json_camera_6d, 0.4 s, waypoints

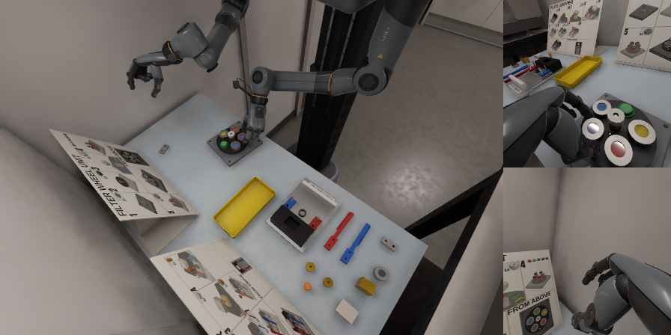R -342 -252 750, -38 76 53, -91 -40 -7, 31, tips 17 14 124, 26 79 125, 6 44 75, -13 40 67. L -27 -122 916, -38 52 77, -20 -86 48, 20, tips 17 -22 123, 26 -72 125, 6 -45 64, -14 -43 56. Camera 1643, -6 -52 -85
{"right": {"position": [-0.342, -0.252, 0.750], "rotation": [-0.156, 0.513, -0.844, -0.913, -0.401, -0.075], "gripper": 0.031, "thumb": [0.017, 0.014, 0.124], "index": [0.026, 0.079, 0.125], "middle": [0.006, 0.044, 0.075], "ring": [-0.013, 0.040, 0.067]}, "left": {"position": [-0.027, -0.122, 0.916], "rotation": [-0.905, -0.026, -0.425, -0.200, -0.855, 0.478], "gripper": 0.020, "thumb": [0.017, -0.022, 0.123], "index": [0.026, -0.072, 0.125], "middle": [0.006, -0.045, 0.064], "ring": [-0.014, -0.043, 0.056]}}

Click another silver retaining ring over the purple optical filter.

{"right": {"position": [-0.342, -0.251, 0.750], "rotation": [-0.156, 0.513, -0.844, -0.913, -0.401, -0.075], "gripper": 0.031, "thumb": [0.017, 0.013, 0.124], "index": [0.026, 0.078, 0.126], "middle": [0.006, 0.043, 0.075], "ring": [-0.013, 0.040, 0.066]}, "left": {"position": [-0.024, -0.133, 0.888], "rotation": [-0.904, -0.030, -0.426, -0.200, -0.851, 0.485], "gripper": 0.030, "thumb": [0.017, -0.015, 0.123], "index": [0.026, -0.077, 0.125], "middle": [0.006, -0.044, 0.071], "ring": [-0.014, -0.040, 0.062]}}
